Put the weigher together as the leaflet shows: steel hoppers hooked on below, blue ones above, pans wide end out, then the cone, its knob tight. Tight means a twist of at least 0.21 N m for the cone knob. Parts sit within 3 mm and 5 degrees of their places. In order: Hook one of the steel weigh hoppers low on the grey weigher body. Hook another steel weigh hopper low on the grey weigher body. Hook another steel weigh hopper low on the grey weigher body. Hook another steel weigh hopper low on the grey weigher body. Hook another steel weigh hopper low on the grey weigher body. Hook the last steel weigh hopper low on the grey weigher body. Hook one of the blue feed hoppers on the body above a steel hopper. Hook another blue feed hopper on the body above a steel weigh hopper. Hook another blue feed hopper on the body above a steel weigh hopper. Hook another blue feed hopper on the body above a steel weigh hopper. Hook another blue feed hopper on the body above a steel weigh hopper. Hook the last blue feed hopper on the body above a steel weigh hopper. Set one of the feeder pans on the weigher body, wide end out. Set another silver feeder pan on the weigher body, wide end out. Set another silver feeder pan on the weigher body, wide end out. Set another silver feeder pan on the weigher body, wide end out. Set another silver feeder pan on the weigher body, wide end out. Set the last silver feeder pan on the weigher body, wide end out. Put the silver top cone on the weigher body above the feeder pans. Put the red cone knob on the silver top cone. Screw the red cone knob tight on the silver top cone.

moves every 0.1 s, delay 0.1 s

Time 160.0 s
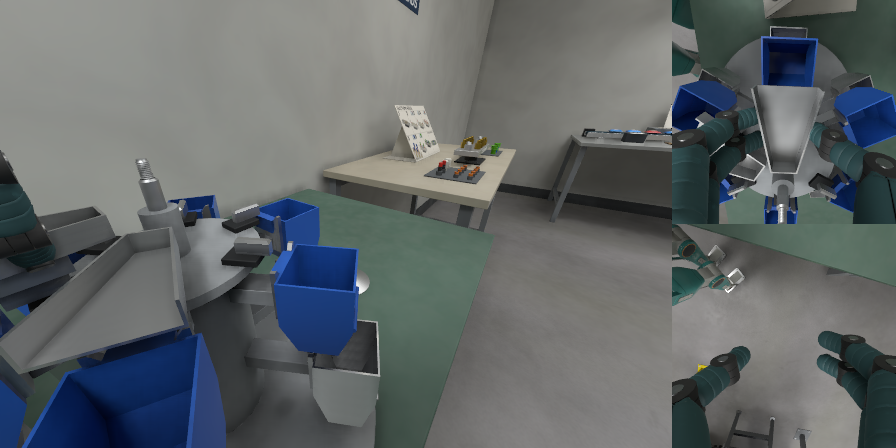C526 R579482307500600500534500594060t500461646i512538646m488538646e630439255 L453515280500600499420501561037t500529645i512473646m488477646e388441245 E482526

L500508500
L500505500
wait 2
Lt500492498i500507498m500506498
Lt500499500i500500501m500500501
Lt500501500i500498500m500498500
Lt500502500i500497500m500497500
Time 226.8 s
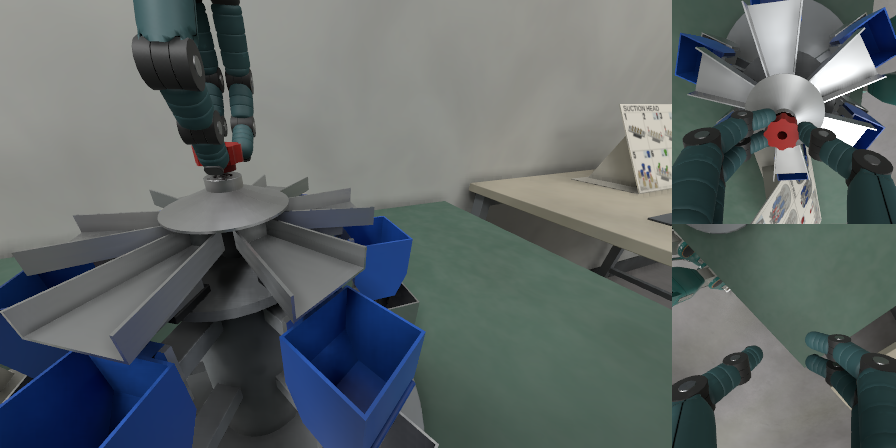C526 R580482306500600500534500594037t500472646i512527647m488527647e631439254 L477505295498600504496504400019t500519645i512485646m488481647e409458267 E482526

L499502498499557501500
L499502498500553501500
L500502499500533500500
L500502499499512500500
hold
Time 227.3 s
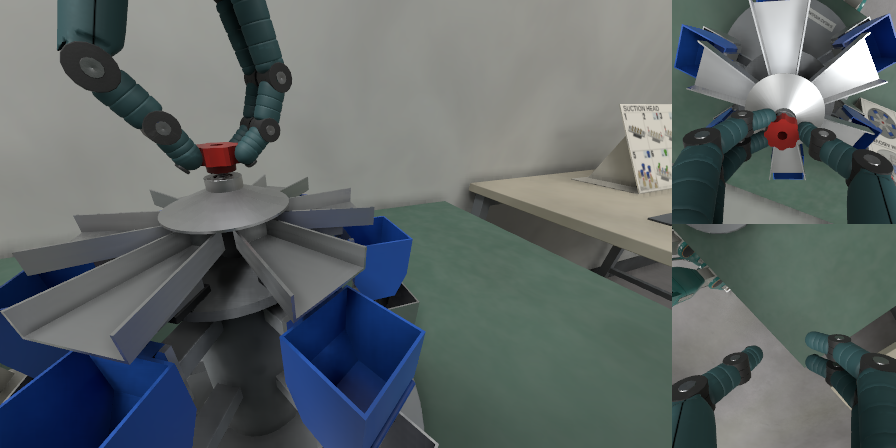C526 R580481306500600500534500594037t500472646i512527647m488527647e631439254 L477505295501600504424503435019t500519645i512485646m488481647e408461266 E482526

hold
L501502499500501500500t500476489i500517493m500525489
Lt500491497i500506498m500509497
Lt500501500i500499500m500499500
Lt500502500i500498500m500498500
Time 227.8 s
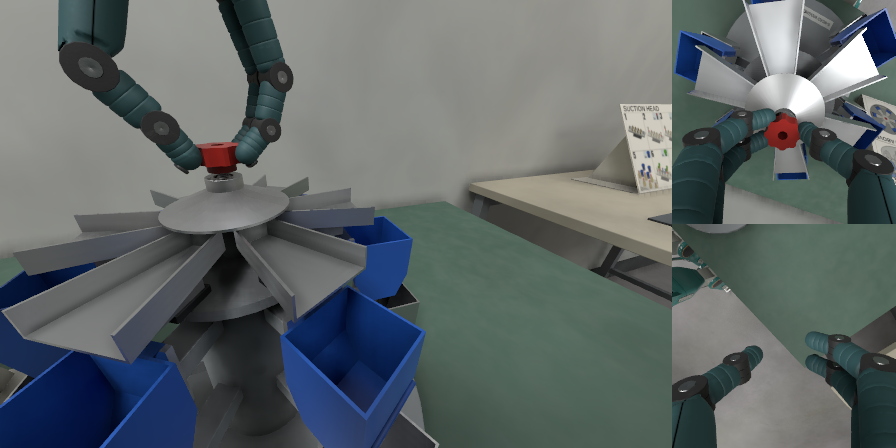C526 R580481306500600500534500594037t500472646i512527647m488527647e631439254 L477505295501600504424503435022t500521645i512484646m488480647e408461266 E482526

Lt500503500i500497500m500497500
Lt500503500i500496500m500497500
Lt500507500i500491500m500493499
Lt500505500m500494499
Lt500503500m500497499
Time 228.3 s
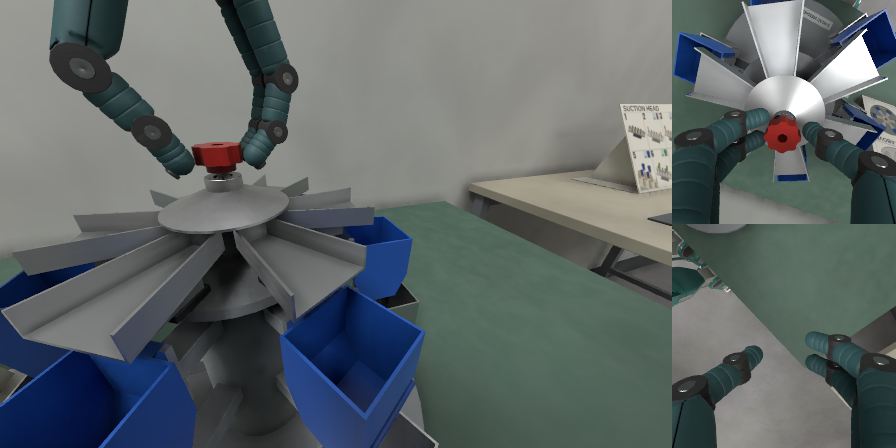C526 R580481306500600500534500594037t500472646i512527647m488527647e631439254 L477506295501600503424503436036t500528645i512476646m488474647e408461266 E482526

Lm500499500
L500500500500496500500
L500500500500476500500
L500500500500456500500
L500500500500446500500
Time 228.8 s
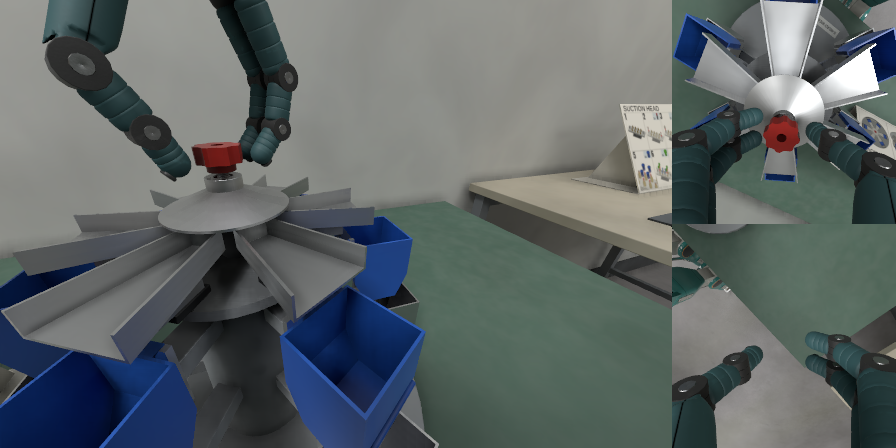C526 R580481306500600500534500594037t500472646i512527647m488527647e631439254 L477506295500600503450503414038t500528645i512474646m488473646e408460267 E482526

L500500500500444499500e502491500
L500500500500444499500
L500500500500444500500
L500500501500444500500
L500500501500444500500
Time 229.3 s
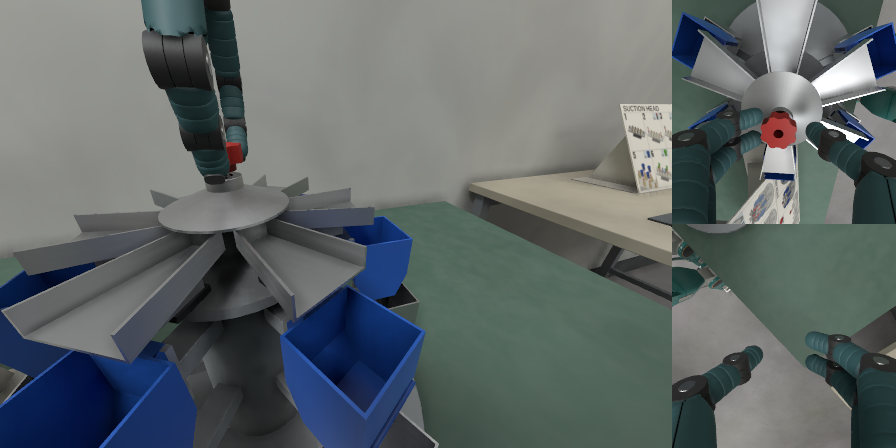C526 R580481306500600500534500594037t500472646i512527647m488527647e631439254 L477505295497600502551503414038t500528645i512474646m488473646e410456267 E482526

L500500500500444499500
L500500500500444499500
L499500500500445500500
L500500500500444500500e500491499
L500500501500444500500
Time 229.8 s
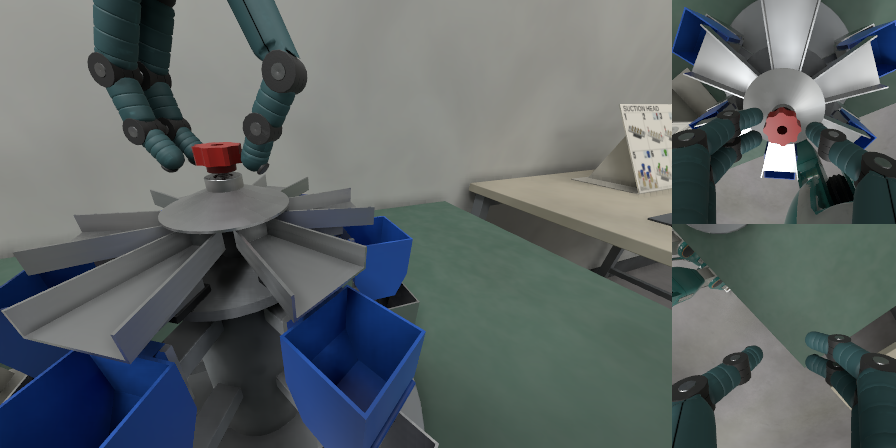C526 R580481306500600500534500594037t500472646i512527647m488527647e631439254 L477505295497600498600503502038t500528645i512474646m488473646e410453267 E482526

L499500501500444500500
L500499500500444500500
L500500500500444500500
L500500500500445500500
L500500500500445500500e497490496
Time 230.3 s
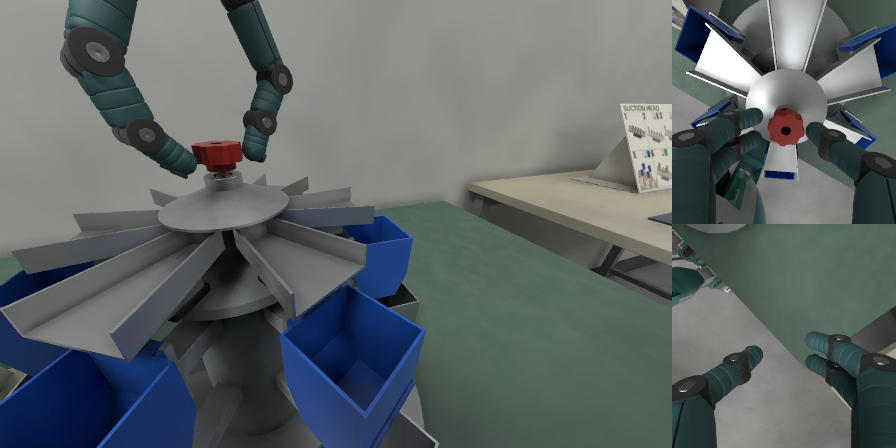C526 R580481306500600500534500594037t500472646i512527647m488527647e631439254 L477505295500600496547503588038t500528645i512474646m488473646e409450266 E482526

L499500500501444500500
L499499500500444499500
L500499500500444499500
L500500500500444500500
L500500500500445500500
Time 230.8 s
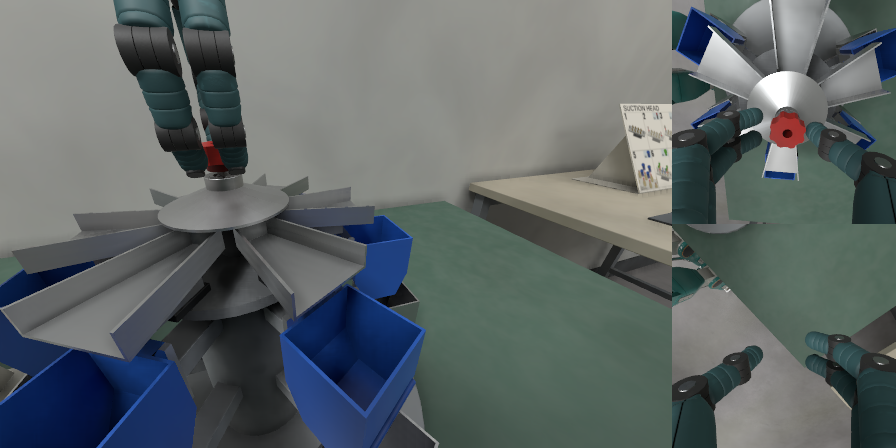C526 R580481306500600500534500594037t500472646i512527647m488527647e631439254 L477505295503600499446503584038t500528645i512474646m488473646e408445264 E482526

L500500500500445499500
L500500500500445499500e501487495
L500500500500448500500
L500499500500467500500
hold
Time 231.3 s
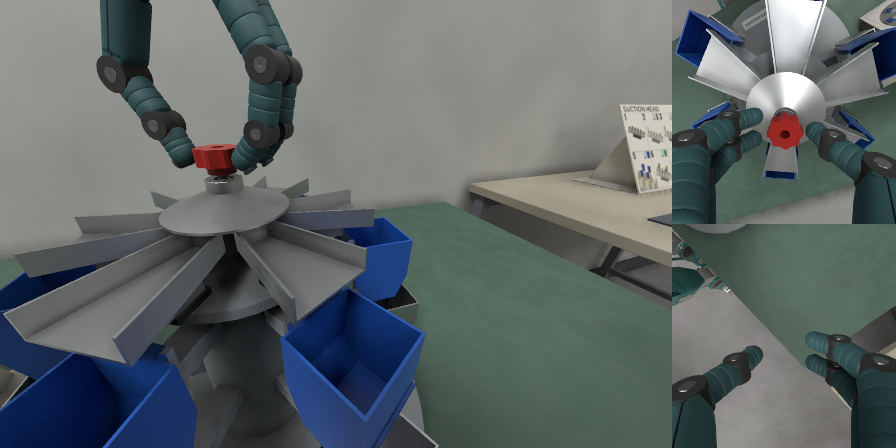C526 R580482306500600500534500594037t500472646i512527647m488527647e631439254 L477506295503600501401503510038t500528645i512474646m488473646e408440262 E482526

hold
L500500500500500500500
hold
L500500500
Lt500497500i500503500m500504500
Lt500496500i500504500m500505500
hold
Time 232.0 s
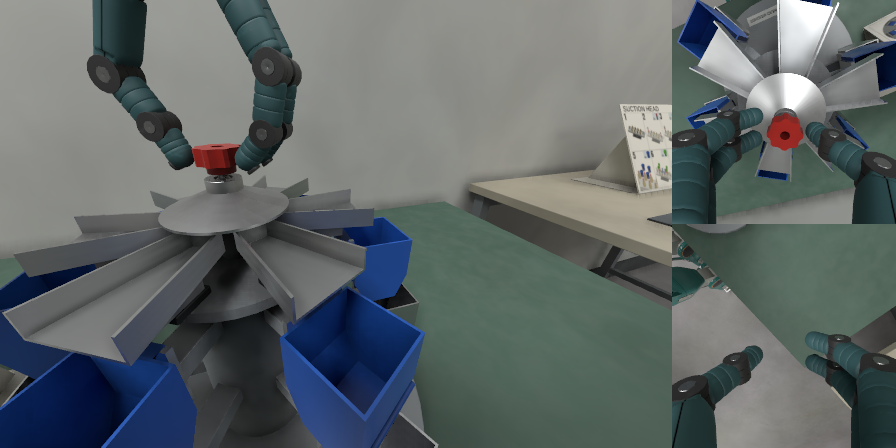C526 R580482306500600500534500594037t500472646i512527647m488527647e631439254 L477505295503600501400503508035t500527645i512475646m488474646e408440262 E482526

Lt500496500i500504500m500505500
Lt500496500i500504500m500505500
Lt500501500i500504500m500505500
Li500504500m500505500
Li500504500m500499500
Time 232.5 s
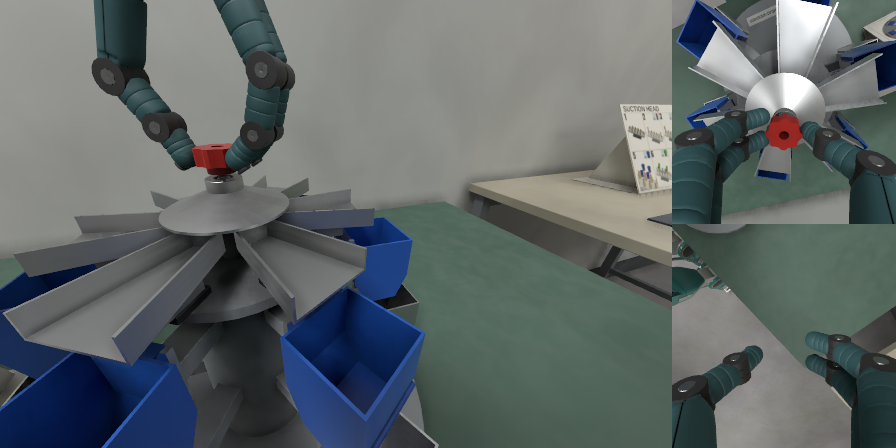C526 R580482306500600500534500594037t500472646i512527647m488527647e631439254 L477505295503600501400503508027t500525645i512481646m488481647e408440262 E482526

Li500504500m500499500
Li500504501
Li500504500
Lt500496499i500503499m500504499
Lt500487496i500509496m500511496
Lt500484495i500511495m500513496
L500500500500504500500t500482493i500513494m500514495
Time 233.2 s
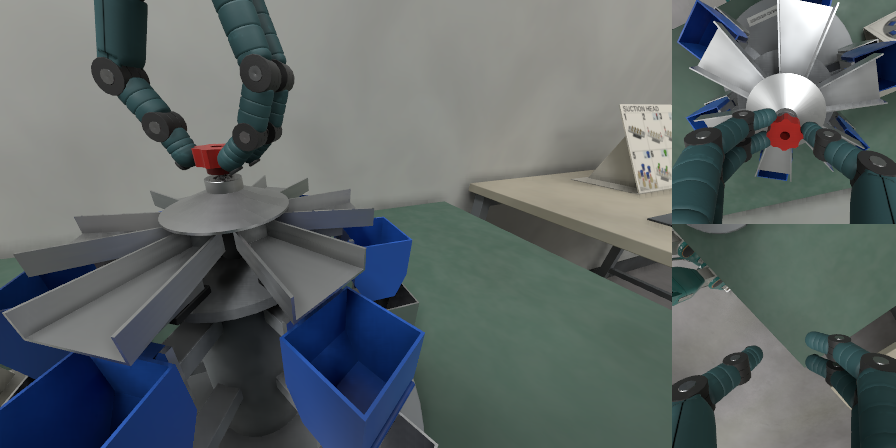C526 R580482306500600500534500594037t500472646i512527647m488527647e631439254 L477506295503600501400503508022t500523645i512486646m488482646e408440262 E482526

L500500500500523500500t500480492i500515493m500516494
L499500500500544500500t500479491i500516493m500517493
L499500500500554500500t500478491i500517493m500518493
L500500501500556500500t500476490i500518492m500519492
L500500501500556501500t500473488i500521491m500521491
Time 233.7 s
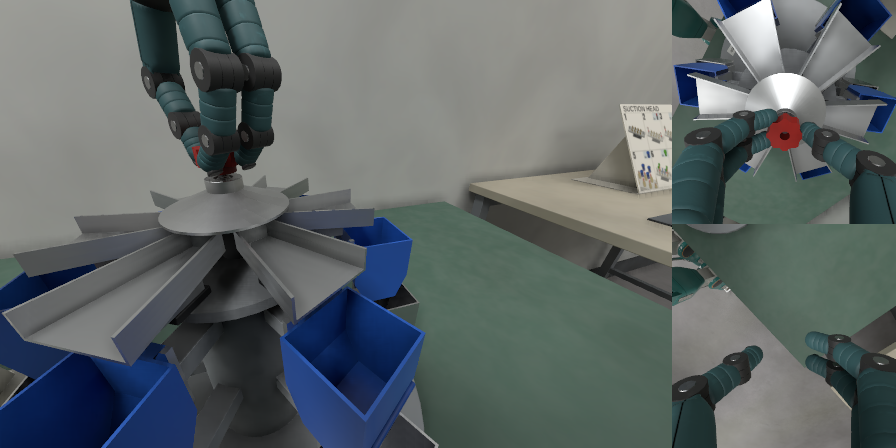C526 R580482306500600500534500594037t500472646i512527647m488527647e631439254 L477506295504600499434503575020t500522644i512486646m488483646e408445263 E482526

L500500500500556501500t500470485i500523489m500524489
L501500501500556500500t500471486i500522490m500523490
L501500501500556500500i500522489
L501500500500556500500t500469485i500524489m500525489
L501500500500556501500
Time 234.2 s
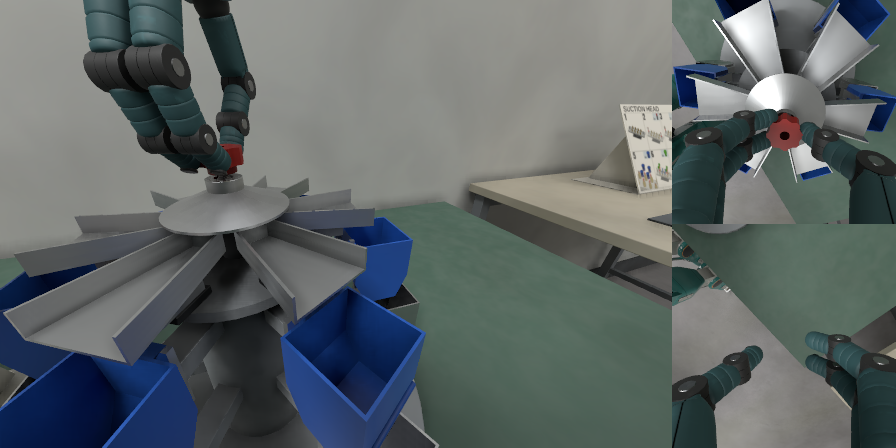C526 R580482306500600500534500594037t500472646i512527647m488527647e631439254 L476506296501600497532503595019t500522644i512487646m488484646e409450265 E482526

L502500500500557501500
L502500500500557500500
L502500499500556500500
L502500499500556500500
L502500499500556500500
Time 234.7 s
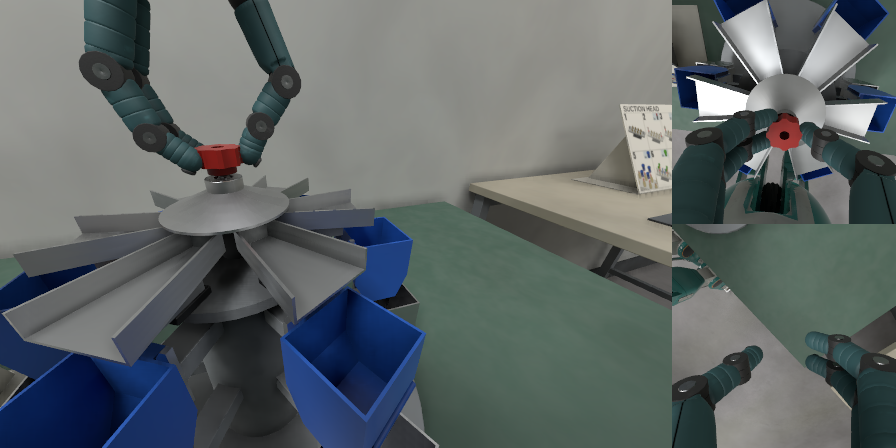C526 R580482306500600500534500594037t500472646i512527647m488527647e631439254 L477506296497600498598503518019t500521644i512486646m488483646e410454266 E482526

L502500498500556500500
L502500498500557500500
L502500498500557500500
L501500498500556500500
L501500498500556501500
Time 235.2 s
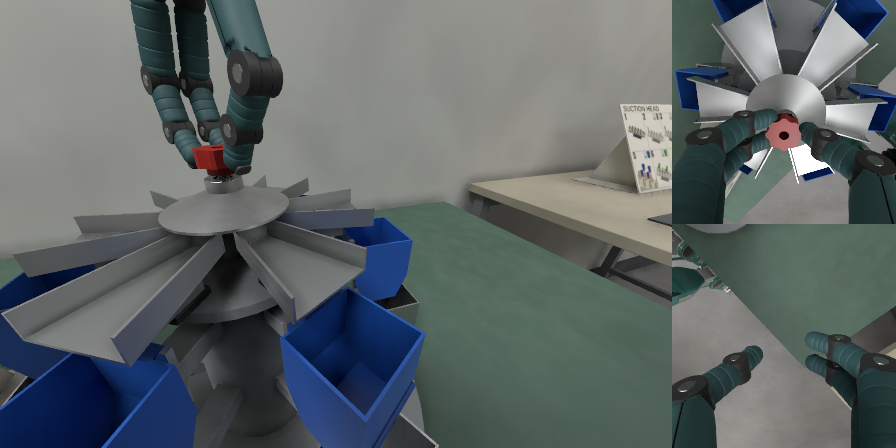C526 R580482306500600500534500594037t500472646i512527647m488527647e631439254 L477506296497600502564503423019t500521644i512486646m488483646e410457267 E482526

L501500498500557501500
L501500498499557500500
L500500498499556500500
L500500498500556500500
L500500498500555500500
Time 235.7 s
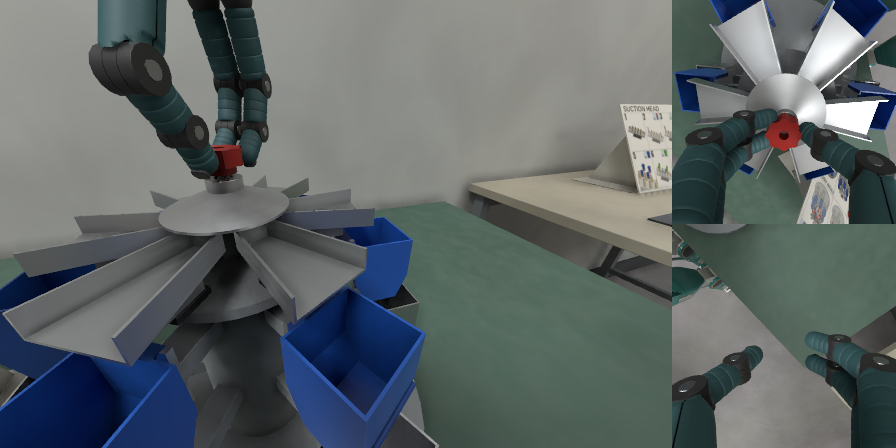C526 R580482306500600500534500594037t500472646i512527647m488527647e631439254 L477506295500600504464503407019t500521644i512486646m488483646e409460267 E482526

L500500498500552500500
L500500499500533501500
hold
hold
Lt500473487i500522489m500524489
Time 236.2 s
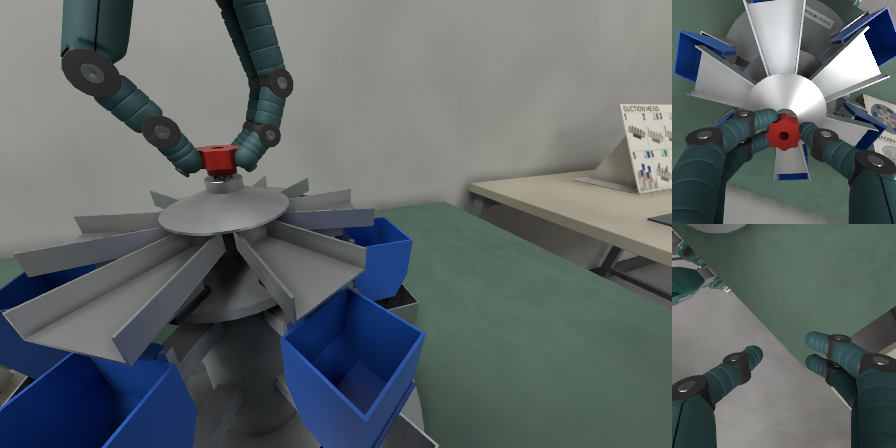C526 R580482306500600500534500594037t500472646i512527647m488527647e631439254 L477506295501600504424503435021t500522645i512486646m488482646e408461266 E482526

Lt500478490i500518492m500519492
Lt500492498i500506498m500507498
Lt500501500i500499500m500499500
Lt500502500i500498500m500498500
Lt500503500i500497500m500497500
Lt500503500i500496500m500496500
Lt500506500i500489500m500492500
Lt500504500
Lt500501501i500493500m500496500
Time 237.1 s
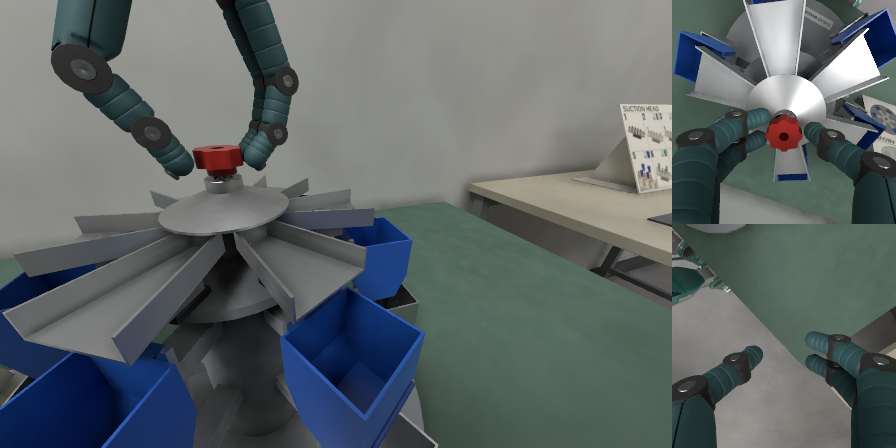C526 R580482306500600500534500594037t500472646i512527647m488527647e631439254 L477506295501600503424503435037t500529645i512476646m488474647e408461266 E482526

hold
L500500500500497500500
L500500500500477499500
L500500500500456499500e501493501
L500500500500446500500
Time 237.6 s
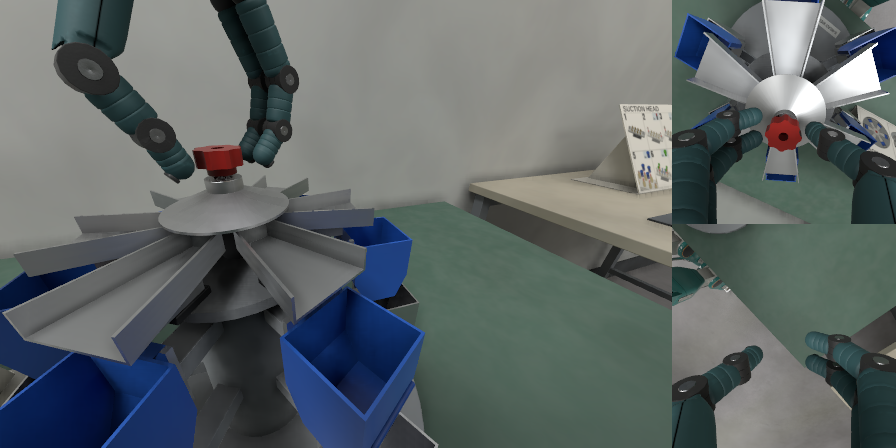C526 R580482306500600500534500594037t500472646i512527647m488527647e631439254 L477506295500600503449503414038t500528646i512473646m488473647e408460267 E482526

L500500500500444500500
L500499500500444500500
L500500500500444499500
L500500500500444499500
L500500501500444500500
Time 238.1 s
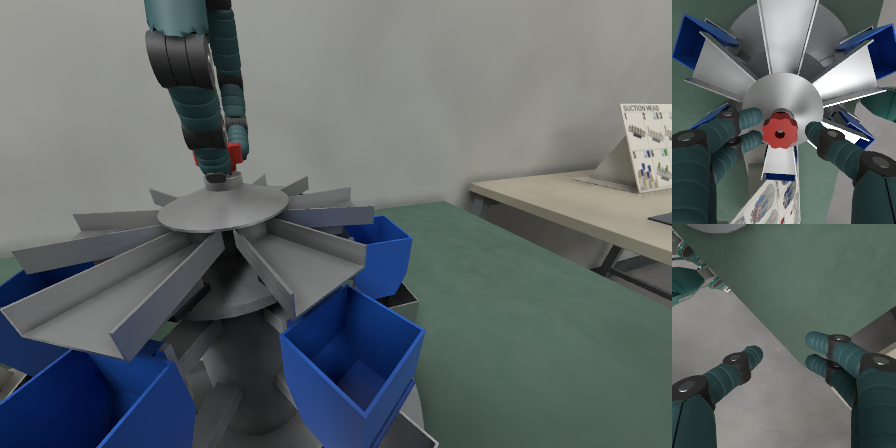C526 R580481306500600500534500594037t500472646i512527647m488527647e631439254 L477505295497600502551503414038t500528646i512473646m488473647e410457267 E482526

L500500500500445500500e502492500
L500500500500444500500
L499500500500443500500
L500500500500444499500
L500500501500445500500
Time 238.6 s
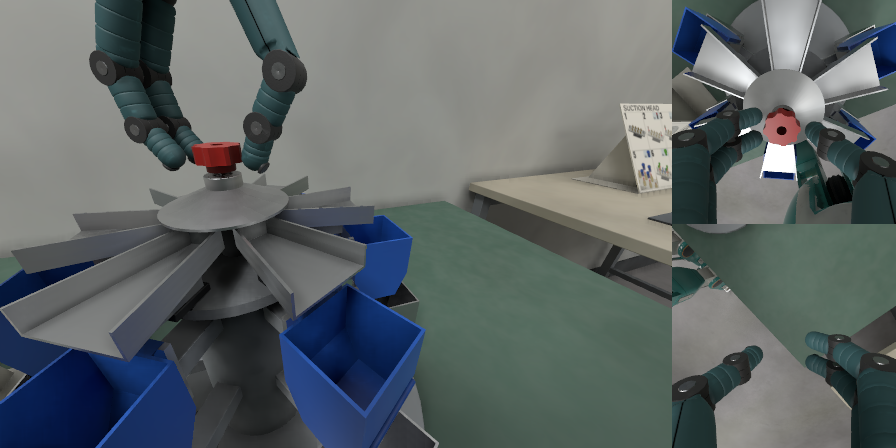C526 R580481306500600500534500594037t500472646i512527647m488527647e631439254 L477505295497600498600503502038t500528646i512473646m488473647e410454267 E482526

L499500500500445500500
L500500500501445500500e498491496
L500500500500444500500
L499499500500444499500
L499501500500444499500
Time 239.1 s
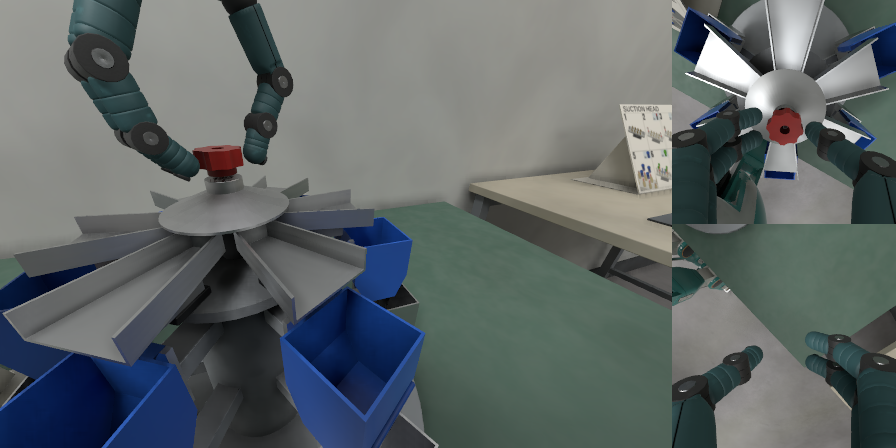C526 R580482306500600500534500594037t500472646i512527647m488527647e631439254 L477506295500600497547503588038t500528646i512473646m488473647e409451265 E482526

L500500500500445500500
L500499500500444500500
L500500500500444500500e498488496
L499500500500444500500
L499500500500444499500
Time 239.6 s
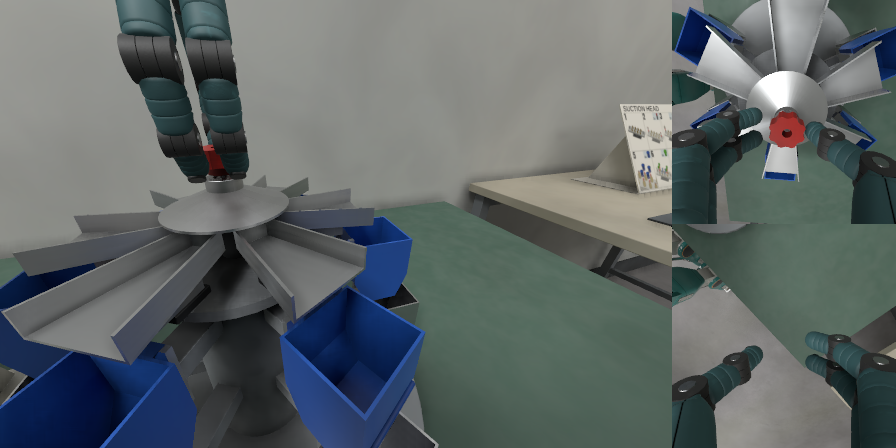C526 R580482306500600500534500594037t500472646i512527647m488527647e631439254 L477506295503600498447503585038t500528646i512473646m488473647e408445264 E482526

L500499500500444499500
L500500499500444500500
L500500499500448500500
L500500500500467499500
hold
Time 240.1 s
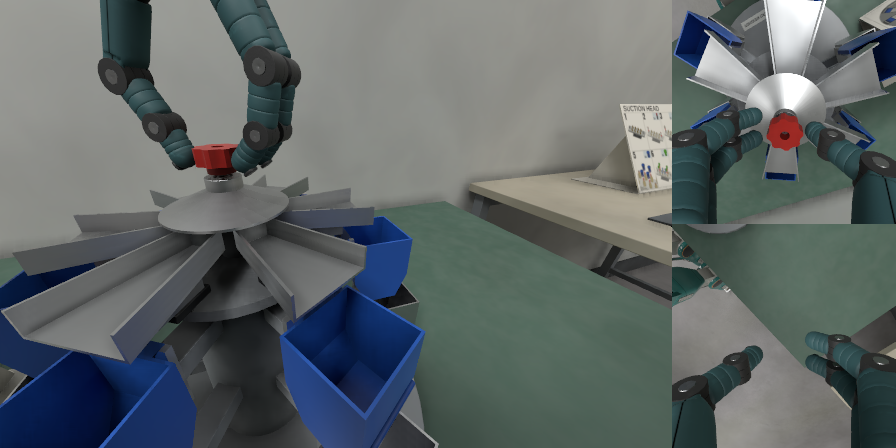C526 R580481306500600500534500594037t500472646i512527647m488527647e631439254 L477506295503600502401503510038t500528646i512473646m488473647e408441262 E482526

hold
hold
Lt500495500i500505500m500505500
hold
Lt500495500i500505500m500505500
Lt500495500i500505500m500505500
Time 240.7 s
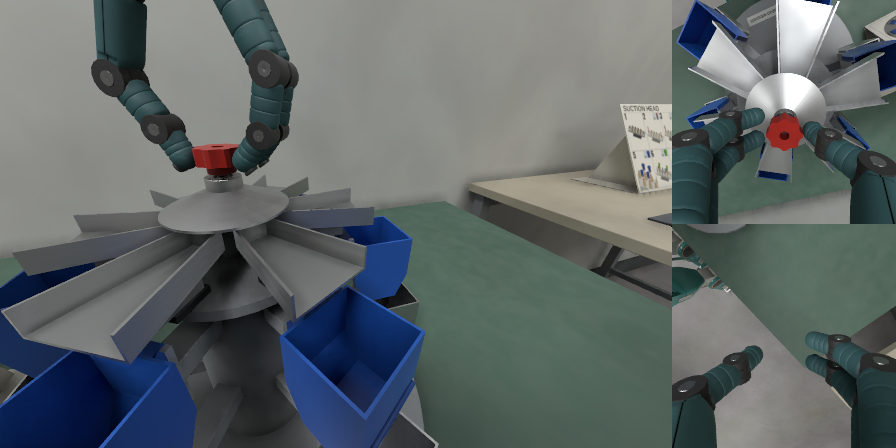C526 R580481306500600500534500594037t500472646i512527647m488527647e631439254 L477506295503600501400503509030t500524646i512477646m488477647e408441262 E482526

Lt500499500i500505500m500505500
Li500505500m500505500
Li500505500m500500499
Li500505500m500500499
Li500505500
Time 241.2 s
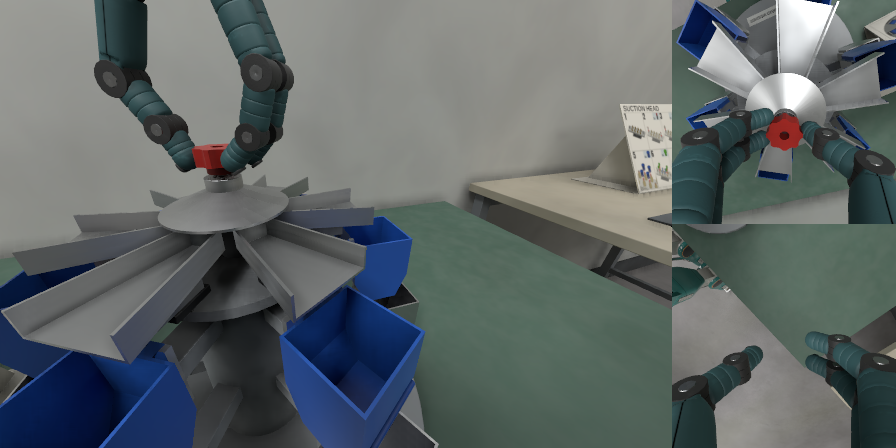C526 R580482306500600500534500594037t500472646i512527647m488527647e631439254 L477506295503600501400503509025t500523646i512484647m488480646e408441262 E482526

Lt500492498i500504499m500505499
Lt500479492i500514494m500515495
Lt500468484i500523489m500524490
L500500500500512500500t500468483i500523488m500524490
L500499500500535501500t500475488i500519491m500519492
L500499500500550501500t500477489i500517492m500518493
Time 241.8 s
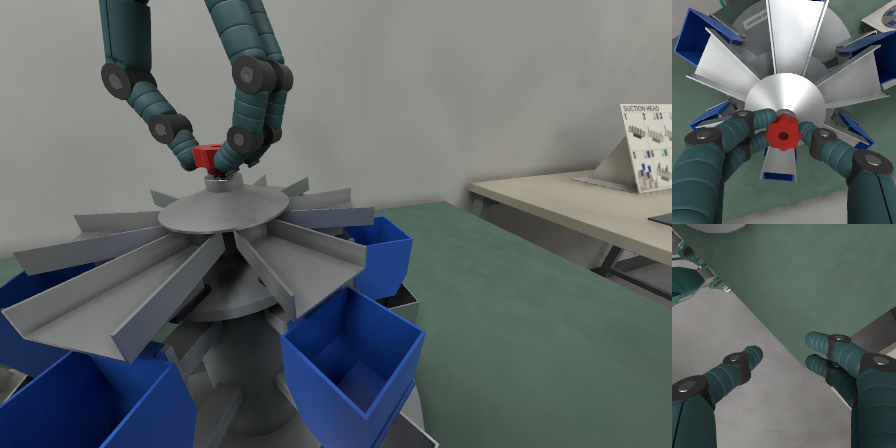C526 R580481306500600500534500594037t500472646i512527647m488527647e631439254 L477506295503600501406503533020t500520645i512485646m488482646e408442262 E482526

L500499501500555500500
L500499501500556500500t500475489i500519492m500519493e501507503
L500499500500556500500t500472486i500521490m500521491
L501500500500556501500t500469484i500524489m500524490
L501500500500557501500t500472486i500521490m500521491
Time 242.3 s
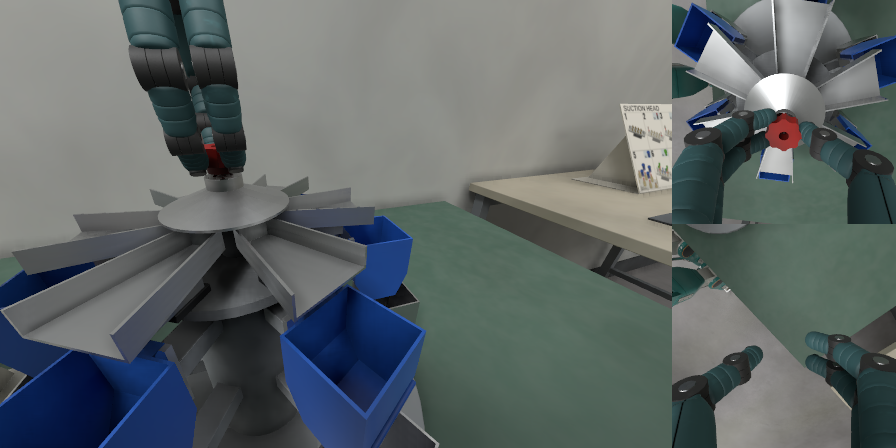C526 R580481306500600500534500594037t500472646i512527647m488527647e631439254 L476506295502600497481503598020t500520645i512485646m488482646e408447264 E482526

L501499500500557500500t500469484i500523489m500524490
L501499500500556500500t500468483i500525488m500525489
L501500500500556500500
L501499499500556500500
L501499499500556500500
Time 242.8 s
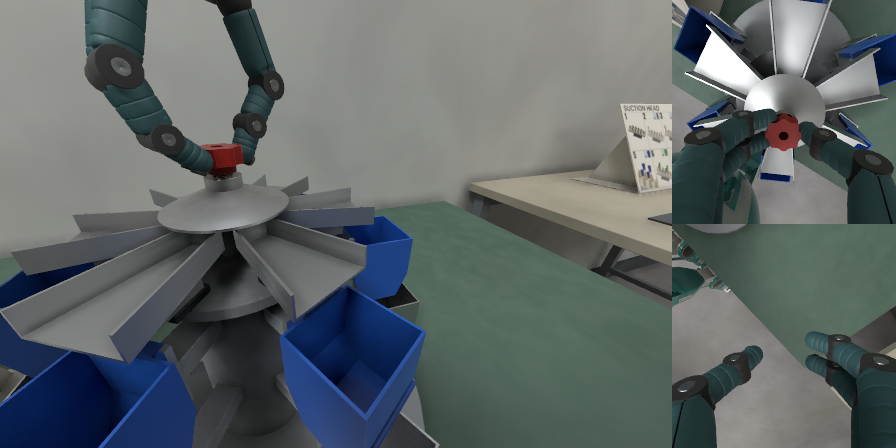C526 R580481306500600500534500594037t500472646i512527647m488527647e631439254 L476506296499600497576503564019t500520645i512486646m488482646e409452266 E482526

L502500499500556500500
L502500499500556500500
L501499499500557500500
L501499498501556500500
L501500498501556500500
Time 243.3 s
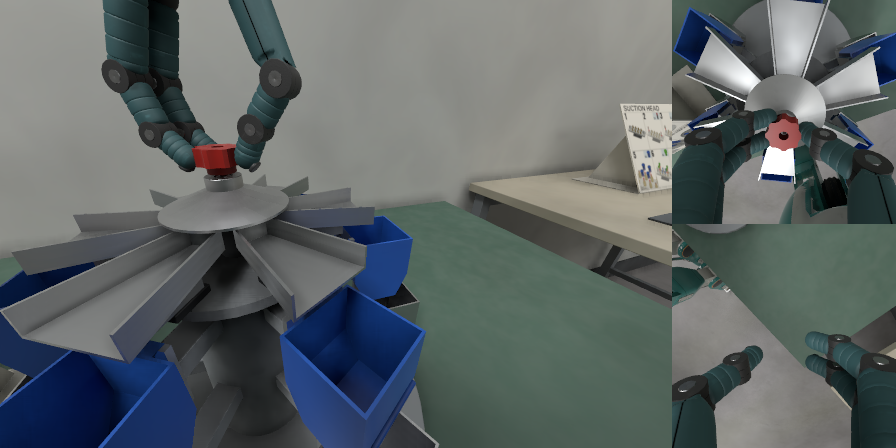C526 R580481306500600500534500594037t500472646i512527647m488527647e631439254 L477506296497600499594503465019t500520645i512485646m488482646e410455267 E482526

L501499498500556501500
L501499498500556501500
L501499498500556500500
L500499498500556500500
L500499498500556500500
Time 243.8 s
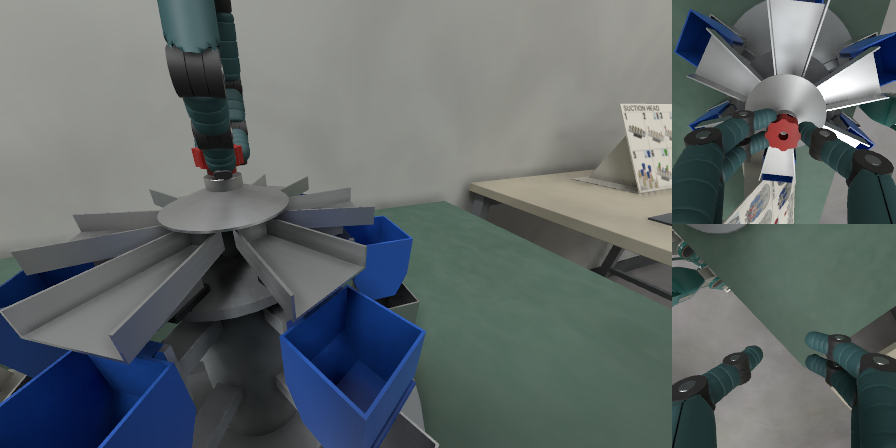C526 R580481306500600500534500594037t500472646i512527647m488527647e631439254 L477506296498600503516503401019t500520645i512485646m488482646e409458267 E482526

L500499499499556501500
L500499499500555501500
L500499499500556500500
L500499499500544500500t500471486i500523489m500523490
L500499499500521500500t500469483i500525487m500525488
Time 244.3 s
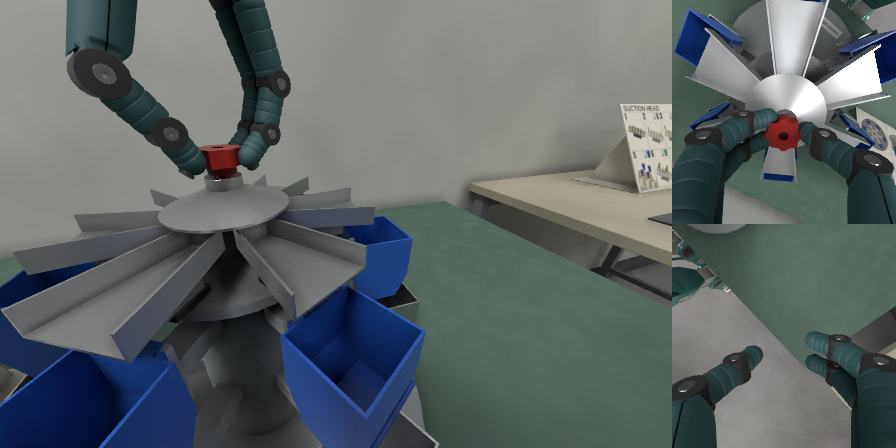C526 R580481306500600500534500594037t500472646i512527647m488527647e631439254 L477506295501600503426503432019t500520645i512485646m488482646e408461267 E482526

Lt500471485i500523489m500524490
L501499500t500476489i500519491m500519492
hold
Lt500487495i500510496m500510496
Lt500499500i500501500m500501500
Lt500501500i500499500m500499500
Lt500502500i500497500m500498500
Lt500502500i500496500m500496500
Lt500506500i500489500m500493500
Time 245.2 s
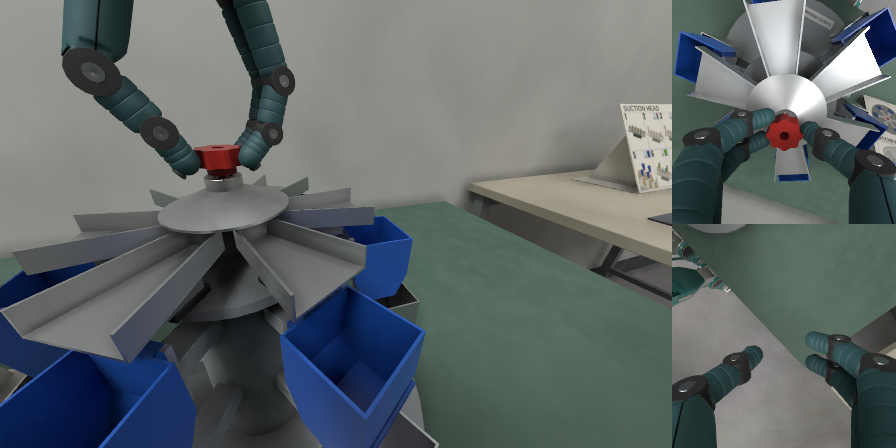C526 R580481306500600500534500594037t500472646i512527647m488527647e631439254 L477506295501600503423503436025t500524646i512483646m488480646e408461267 E482526

Lt500506500i500491500
Lt500503500i500493500
hold
Lt500499500
L500500500500488500500
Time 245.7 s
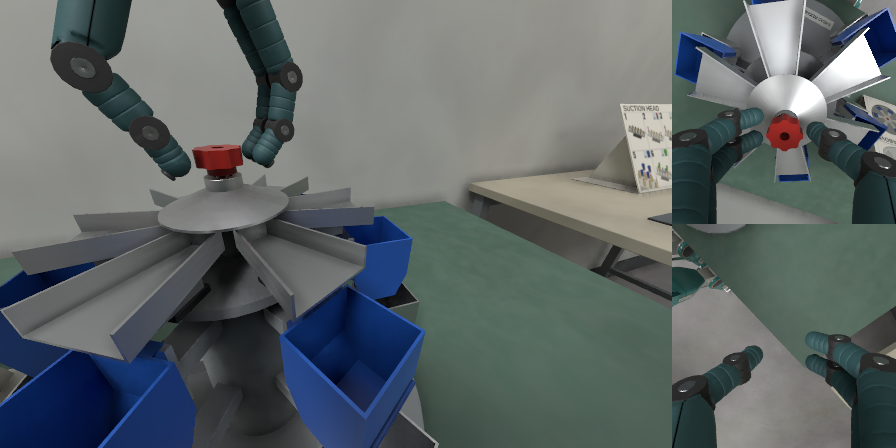C526 R580481306500600500534500594037t500472646i512527647m488527647e631439254 L477506295501600503423503436038t500529646i512473647m488473646e408461267 E482526

L500500500500465500500e501493500
L500500500500449500500
L500500500500445500500
L500500500500445499500
L500500500500444499500
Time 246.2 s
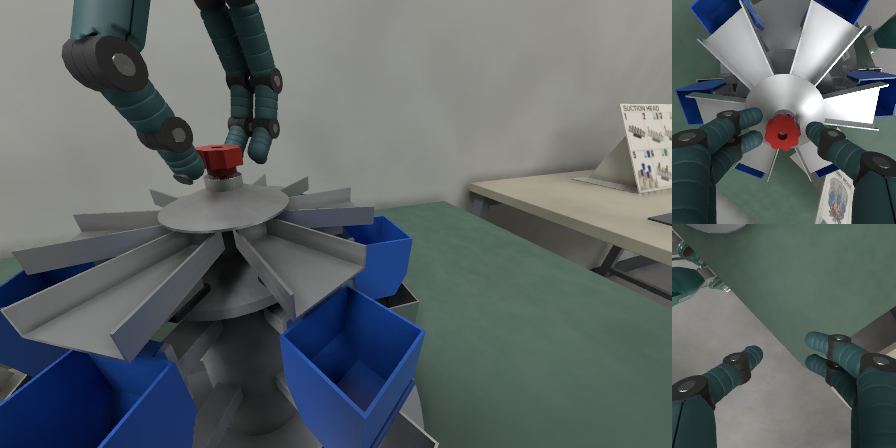C526 R580481306500600500534500594037t500472646i512527647m488527647e631439254 L477506295498600503489503401038t500528646i512473647m488473646e409458267 E482526

L499500500500444500500
L500500500500444500500
L500500500500444500500e502492500
L500500500500445500500
L499499500500445499500
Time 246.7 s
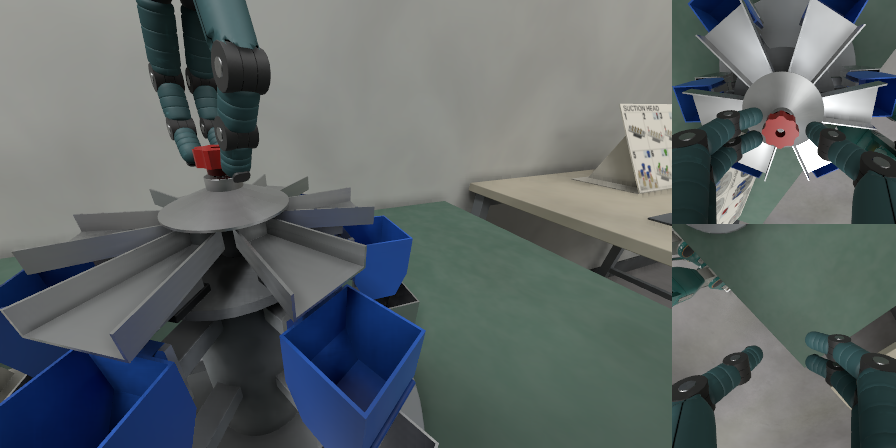C526 R580481306500600500534500594037t500472646i512527647m488527647e631439254 L477506295496600500581503442038t500528646i512473647m488473646e410455267 E482526

L500499501500444499500
L500500501500443500500
L500500500500444500500
L499500500500444500500e498491497
L499500500500444500500
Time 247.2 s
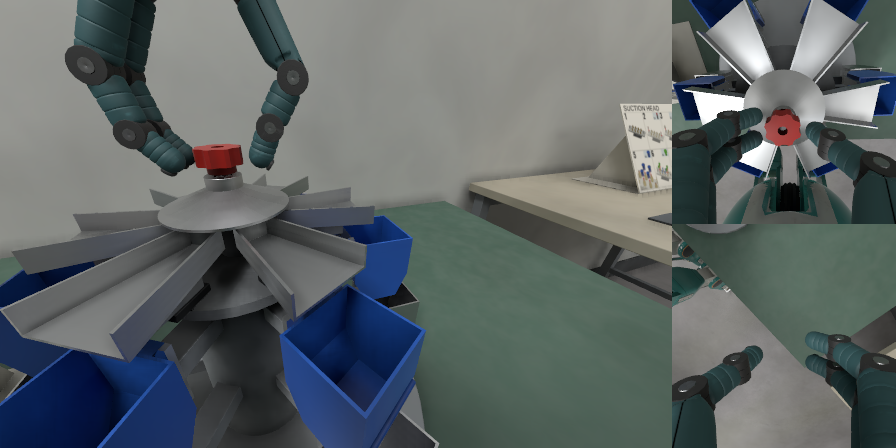C526 R580481306500600500534500594037t500472646i512527647m488527647e631439254 L477505295498600497590503543038t500528646i512473647m488473646e410452266 E482526

L499500500500445500500
L500500500500444500500
L500499500500445500500
L500500500501445500500
L499500500500445500500
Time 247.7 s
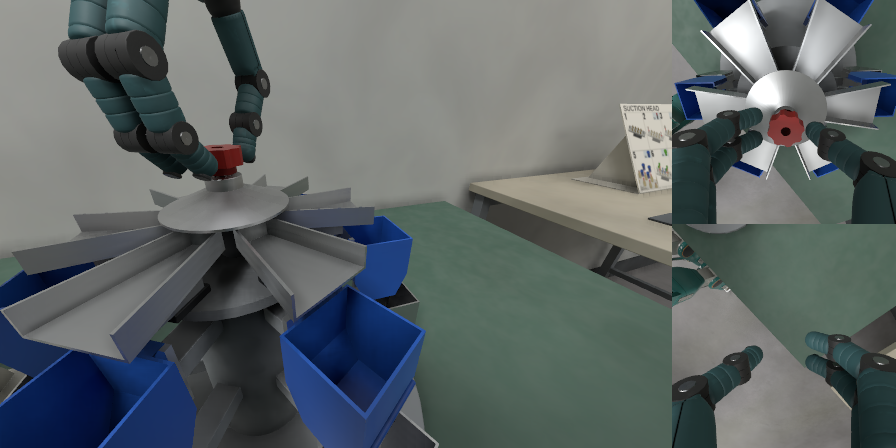C526 R580481306500600500534500594037t500472646i512527647m488527647e631439254 L477505295501600497508503600038t500528646i512473647m488473646e409448265 E482526

L500500500500445499500e497489495
L500500500500443499500
L499499500500444500500
L499500499500445500500
L500500499500444499500
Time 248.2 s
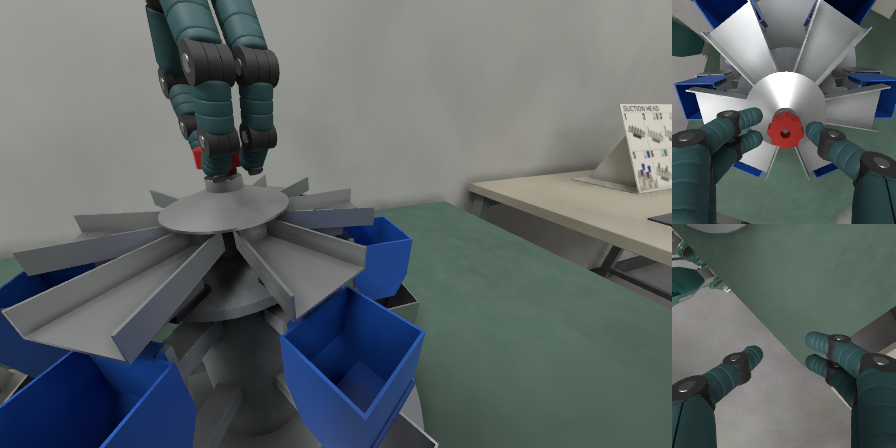C526 R580482306500600500534500594037t500472646i512527647m488527647e631439254 L477506295503600500417503556038t500528646i512473647m488473646e408443262 E482526

L500500500500457499500
L500499500500479500500
hold
L500500500
L500500500500500500500
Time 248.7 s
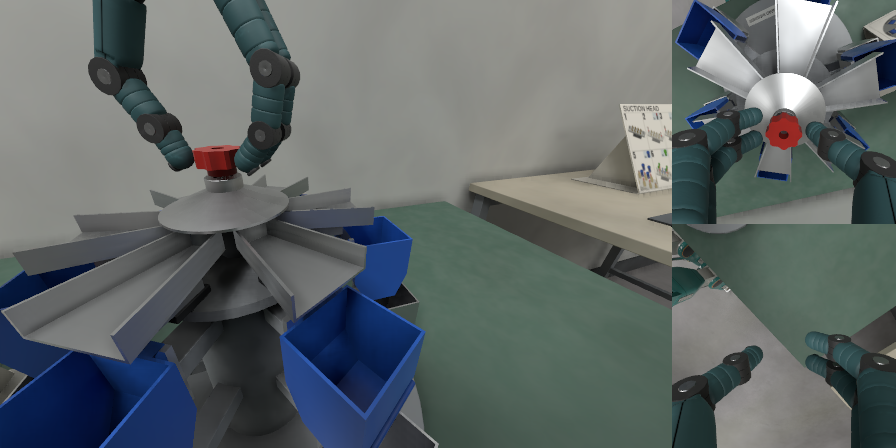C526 R580482306500600500534500594037t500472646i512527647m488527647e631439254 L477506295503600501400503509038t500528646i512473647m488473646e408441262 E482526

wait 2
Lt500495500i500505500m500505500
hold
Lt500495500i500505500
Lt500495500i500505500m500505500
Lt500495500i500505500
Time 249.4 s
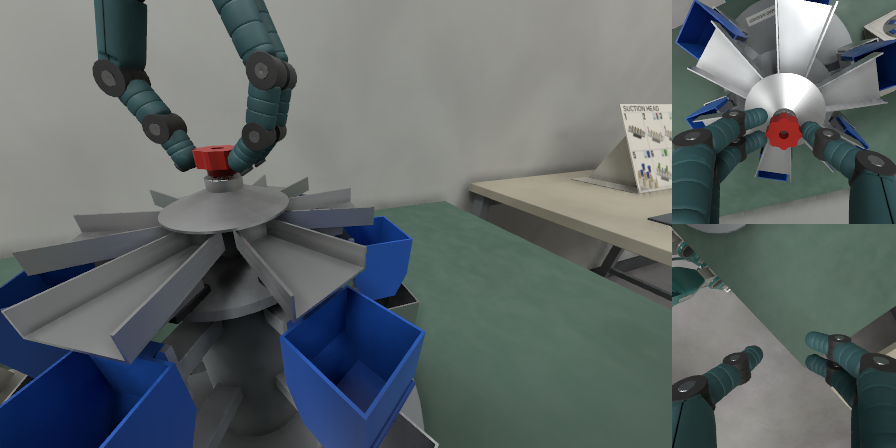C526 R580481306500600500534500594037t500472646i512527647m488527647e631439254 L477506295503600501400503509027t500523646i512479647m488478646e408441262 E482526

Lt500500499i500505500m500505500
Lt500501499i500505500m500499500
Li500505500
Lt500491498i500504499m500505499
Lt500478493i500512495m500516495
Lt500477491i500515493m500517494
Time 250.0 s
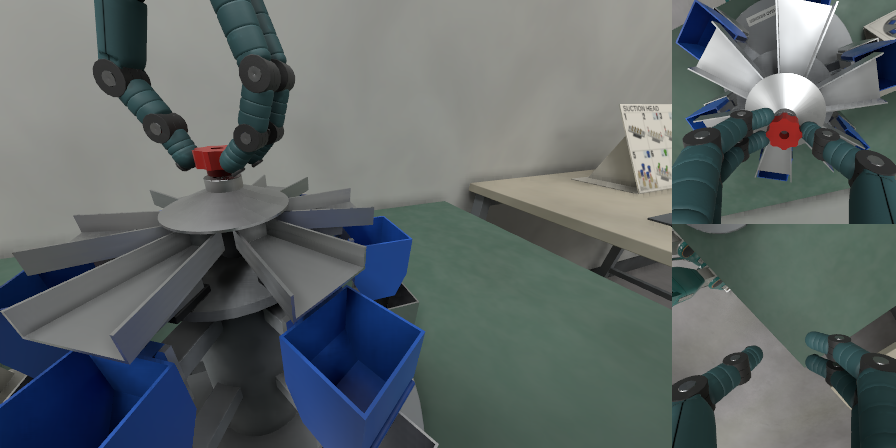C526 R580481306500600500534500594037t500472646i512527647m488527647e631439254 L477506295503600501400503509022t500521645i512484647m488481646e408441262 E482526

Lt500477490i500516493m500517493
L500500501500513500500t500476489i500517492m500519492
L500500501500535500500m500519493
L500500501500550500500t500475488i500518492m500520492
L501500502500555500500t500472486i500520491m500522491
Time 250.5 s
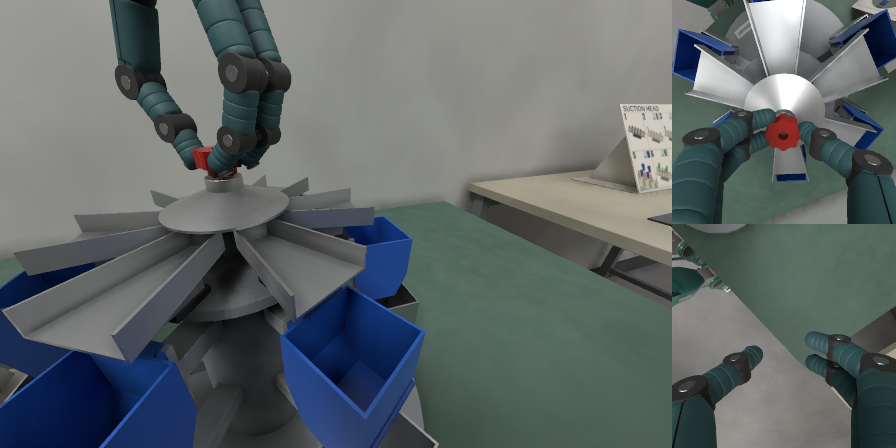C526 R580481306500600500534500594037t500472646i512527647m488527647e631439254 L476506295503600500414503551020t500520645i512485646m488481646e407444262 E482526

L501500502500556500500t500469484i500522490m500525489
L502500501500557500500t500468483i500523489m500526489
L502500501500556501500m500526488
L502500501500557501500
L503500500500557500500
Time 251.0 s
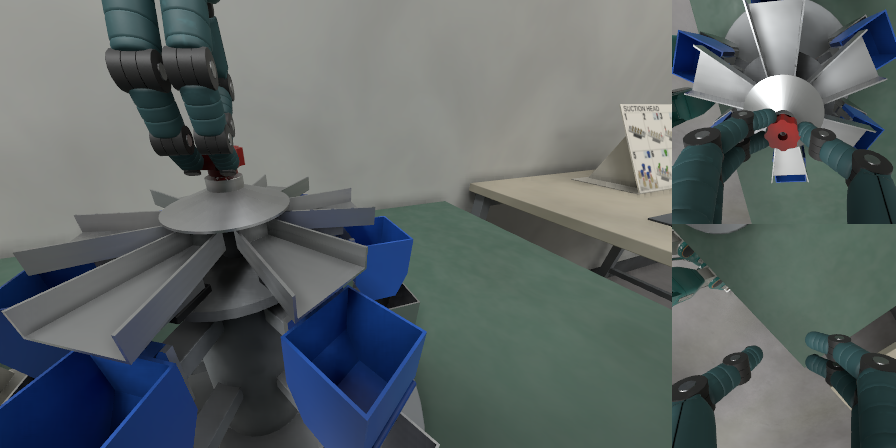C526 R580481306500600500534500594037t500472646i512527647m488527647e631439254 L476506296501600497502503600019t500519645i512485646m488481646e408449265 E482526

L503500500500557500500e504505503
L503500499500556500500
L503500499500556500500
L503500498500556500500
L503500498500557500500
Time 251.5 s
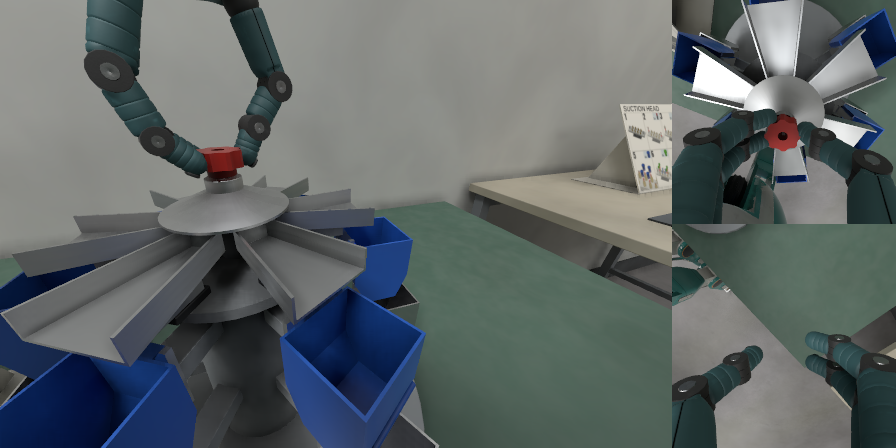C526 R580482306500600500534500594037t500472646i512527647m488527647e631439254 L477506296498600498588503547019t500519645i512485646m488481646e410453266 E482526

L502500497500556501500
L502500497500556501500
L501500497499557501500
L501500497499556500500
L500500497500556500500
